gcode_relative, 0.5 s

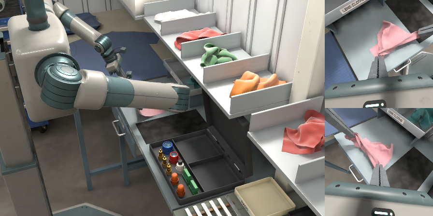R 441 238 79, 44 42 -79, 69 -73 0, 2. L 443 435 81, 39 -18 -90, -43 -90 0, 3. Base. Camera 7 -1286 1191, 28 77 -58, 94 -35 -2

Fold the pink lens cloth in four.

T1 G91 G1 X-30.2 Y-0.3 Z-32.4 A-1.1 B1.1 C1.1 S0.0
T2 G91 G1 X-29.9 Y-0.4 Z-32.6 A1.6 B3.5 C0.3 S0.4
